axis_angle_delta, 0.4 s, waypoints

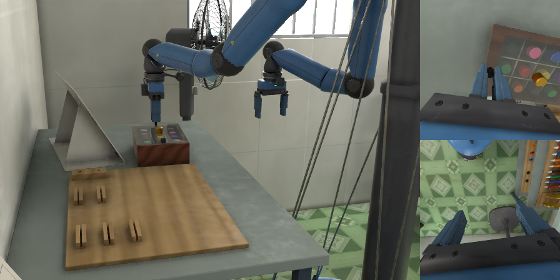R 390 -216 80, 0 0 -100, 54 84 0, 94. L 643 128 96, 0 0 -100, -74 68 0, 14. Base. Camera -396 1317 496, 54 -79 -29, -82 -57 1

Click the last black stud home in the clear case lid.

right position: 0.0 0.0 0.0
left position: 0.0 0.0 -0.4; gripper: 0.0
base: 0.0 0.0 0.0
